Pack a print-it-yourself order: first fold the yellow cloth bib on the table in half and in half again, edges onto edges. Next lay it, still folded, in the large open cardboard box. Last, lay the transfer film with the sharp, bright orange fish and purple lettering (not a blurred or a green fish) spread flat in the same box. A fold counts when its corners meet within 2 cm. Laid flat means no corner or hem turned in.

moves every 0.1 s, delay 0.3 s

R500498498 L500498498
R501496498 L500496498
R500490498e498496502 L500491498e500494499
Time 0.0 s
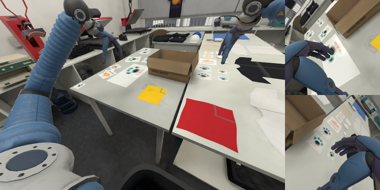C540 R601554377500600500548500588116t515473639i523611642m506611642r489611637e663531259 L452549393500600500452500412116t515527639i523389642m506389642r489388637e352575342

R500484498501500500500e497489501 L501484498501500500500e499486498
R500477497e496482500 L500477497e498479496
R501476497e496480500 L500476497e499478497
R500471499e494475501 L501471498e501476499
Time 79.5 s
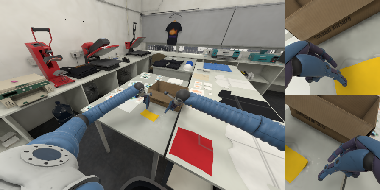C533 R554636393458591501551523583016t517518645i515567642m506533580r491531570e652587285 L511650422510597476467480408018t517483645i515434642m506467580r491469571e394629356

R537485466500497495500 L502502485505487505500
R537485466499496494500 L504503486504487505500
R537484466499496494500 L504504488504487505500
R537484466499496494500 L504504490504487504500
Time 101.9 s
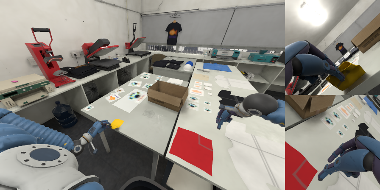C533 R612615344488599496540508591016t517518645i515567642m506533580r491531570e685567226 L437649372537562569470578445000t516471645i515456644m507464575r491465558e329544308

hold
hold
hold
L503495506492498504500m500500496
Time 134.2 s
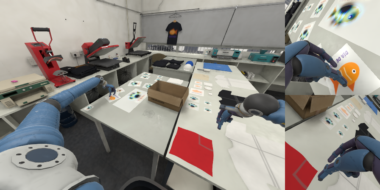C533 R612615343488599496540508591016t517518644i515567642m506533580r491531570e686566225 L409654483496600496425495434019t516483645i515433642m506466580r491468570e364593352

L502497499
hold
L502497498
hold
hold
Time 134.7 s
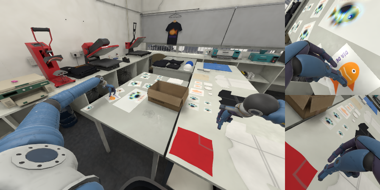C533 R612615343488599496540508591016t517518644i515567642m506533580r491531570e686566225 L409654483496600496425495434019t516483645i515433642m506466580r491468570e364593352

hold
L500504498
L501510498e504503502
L501513497
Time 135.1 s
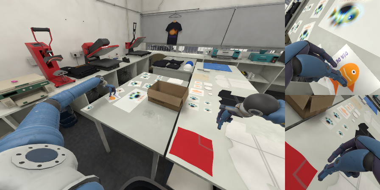C533 R612615343488599496540508591016t517518645i515567642m506533580r491531570e686566225 L409654482496600496426495434019t516483645i515433642m506466580r491468570e364593352

L501511497
L501510497
L500507499
L500503499
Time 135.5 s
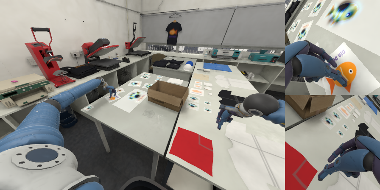C533 R612615343488599496540508591016t517518645i515567642m506533580r491531570e686566225 L410660482496600496426495433019t516483645i515433642m506466580r491468570e364594352

L499500497
L495501489500497500500
L490501480500493500500t498501500
L486500474500491500500t498501499i501500501
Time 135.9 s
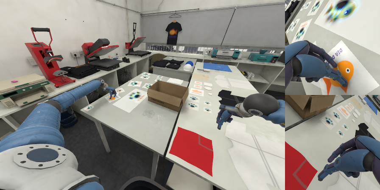C533 R612615343488599496540508591016t517518645i515567642m506533580r491531570e685566225 L409662482496600497426495433019t516483645i515433642m506466580r491468570e364595352

L487500474500492500500
L492501483500495500500t498502499
L497501493t498501500
Lt499501500
